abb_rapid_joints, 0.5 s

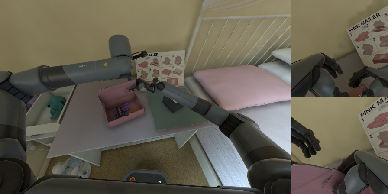R joints 49 35 -55 91 105 -21 34, 592 126 932, -32 91 -26, 94 33 0, 17, tips 14 28 124, 25 61 125, 6 61 124, -14 63 122. L joints 72 63 -62 123 55 -96 101, 577 129 1033, 4 -7 -100, -89 -46 0, 45, tips 17 -16 123, 26 -78 124, 6 -79 124, -15 -78 121. Torso joints 610. Base. Head 3 48. Camera 129 4 1363, 67 4 -74, 5 -100 0
T_ROB_R: MoveAbsJ [48.7,35.1,-54.5,91.1,105.5,-20.9,33.6], vmax, fine, tool0;
T_ROB_R: g_MoveTo 16.5;
T_ROB_R: Set_thumb [14.5,28.2,124.2];
T_ROB_R: Set_index [24.8,61.3,125.0];
T_ROB_R: Set_middle [5.6,61.2,124.5];
T_ROB_R: Set_ring [-14.0,63.4,121.7];
T_ROB_L: MoveAbsJ [72.1,62.7,-62.0,122.9,54.8,-96.3,100.9], vmax, fine, tool0;
T_ROB_L: g_MoveTo 45.5;
T_ROB_L: Set_thumb [17.2,-16.3,122.9];
T_ROB_L: Set_index [26.4,-77.9,124.3];
T_ROB_L: Set_middle [5.6,-78.7,124.3];
T_ROB_L: Set_ring [-15.4,-78.5,120.7];
Set_torso [610.2];
Set_base [0.0,0.0,0.0];
Set_head [3.0,48.1];

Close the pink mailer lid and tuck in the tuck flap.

T_ROB_R: MoveAbsJ [48.9,35.1,-54.6,91.1,105.4,-20.7,34.1], vmax, fine, tool0;
T_ROB_R: g_MoveTo 2.7;
T_ROB_R: Set_thumb [21.4,42.4,120.7];
T_ROB_R: Set_index [24.7,61.2,125.0];
T_ROB_R: Set_middle [5.6,61.7,124.8];
T_ROB_R: Set_ring [-14.1,60.0,120.1];
T_ROB_L: MoveAbsJ [70.6,62.3,-63.2,124.5,52.8,-96.2,102.7], vmax, fine, tool0;
T_ROB_L: g_MoveTo 51.7;
T_ROB_L: Set_thumb [17.2,-10.4,123.9];
T_ROB_L: Set_index [26.9,-77.9,124.2];
T_ROB_L: Set_middle [5.6,-78.0,124.3];
T_ROB_L: Set_ring [-15.5,-78.5,120.6];
Set_head [3.2,48.0];
